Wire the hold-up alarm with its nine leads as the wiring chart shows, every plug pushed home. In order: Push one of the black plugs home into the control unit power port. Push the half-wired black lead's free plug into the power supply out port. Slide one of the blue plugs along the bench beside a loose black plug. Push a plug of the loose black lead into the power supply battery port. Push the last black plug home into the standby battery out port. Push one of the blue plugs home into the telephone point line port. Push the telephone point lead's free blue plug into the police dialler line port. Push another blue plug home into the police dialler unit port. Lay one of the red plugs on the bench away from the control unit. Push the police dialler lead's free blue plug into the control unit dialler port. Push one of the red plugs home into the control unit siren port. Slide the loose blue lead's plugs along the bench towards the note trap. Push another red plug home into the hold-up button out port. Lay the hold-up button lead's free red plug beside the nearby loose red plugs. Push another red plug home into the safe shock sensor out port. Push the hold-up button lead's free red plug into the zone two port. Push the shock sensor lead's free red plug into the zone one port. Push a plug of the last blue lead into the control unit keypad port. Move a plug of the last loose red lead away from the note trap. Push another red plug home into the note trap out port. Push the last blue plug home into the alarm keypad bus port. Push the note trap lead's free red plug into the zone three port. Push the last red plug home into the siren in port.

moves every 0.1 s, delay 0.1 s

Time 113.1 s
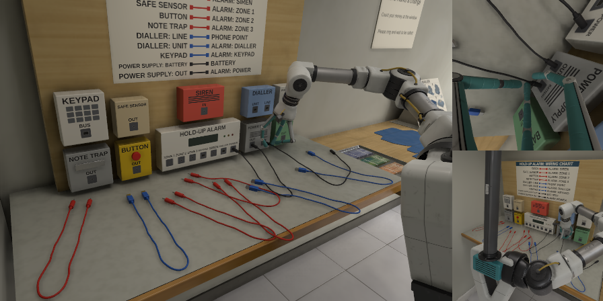C523 R550613541481594529448466578020t500481667i522505698m493504696e654544521

Ri494503501m493504503
hold
Rm500499500
hold
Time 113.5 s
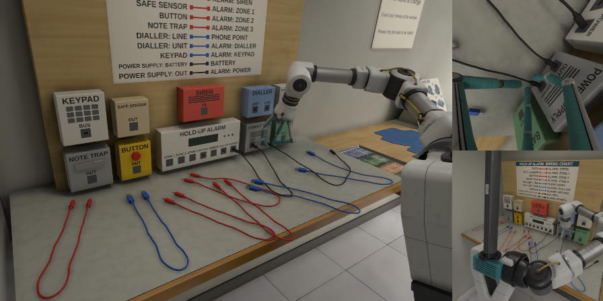C523 R550613541481594529448466578024t500481667i516508699m484510700e654544521

hold
R499498497
R498498496
hold
hold
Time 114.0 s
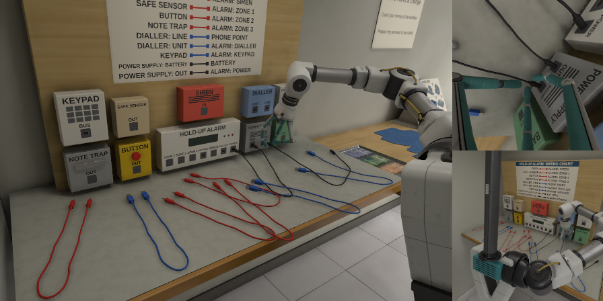C523 R550613541481594529448466578024t500481667i516508699m484509700e653544521

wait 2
Ri490495498m510494498
hold
Ri490495498m510495498
Ri490495498m510495497
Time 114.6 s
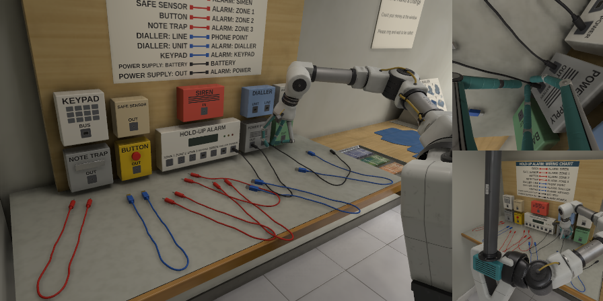C523 R550613541481594529448466578013t500481667i509504698m492504698e653544521

Ri489495497m512495496
Ri488495496m513495495
Ri486496495m514496495
Ri486497495m515497495
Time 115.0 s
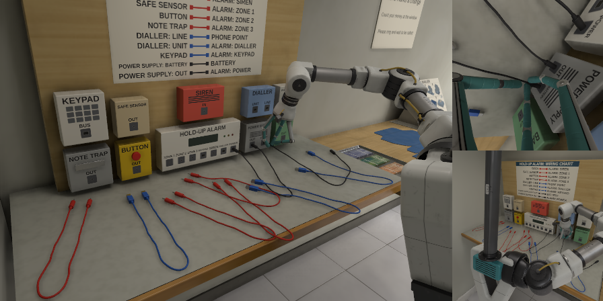C523 R550613541481594529448466578010t500481667i507503699m493503699e653544521

Ri485498495m515498495
Ri484499494m516499494
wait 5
R500498498
hold
hold
R499497500
R497497502
R495497506
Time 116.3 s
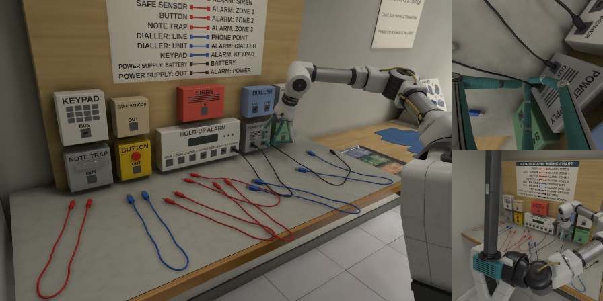C523 R550613541481594529448466578010t500481667i507503698m493503698e653544521

R493498509
R491497511
R489496513
R488496514i489506498m512506498
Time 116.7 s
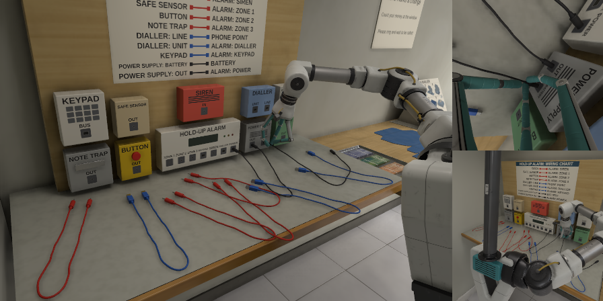C523 R548613543482594528448467578011t500481667i507496697m493496696e651545521

R487497515i490509499m510510499e490498499
R488500515i488509498m513509498e490501500
R490502514e494501500
R493502513
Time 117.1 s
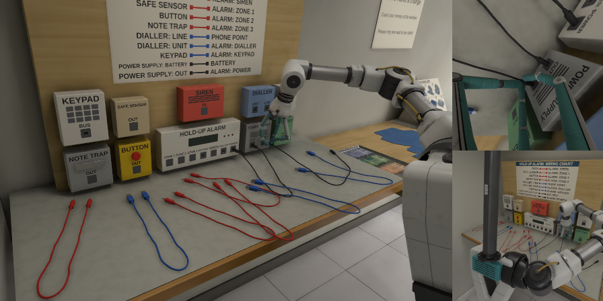C523 R546612545482594527447467578021t500481667i506487694m492485694e648544520

R497500512
R497498511
R496497510
R495499508
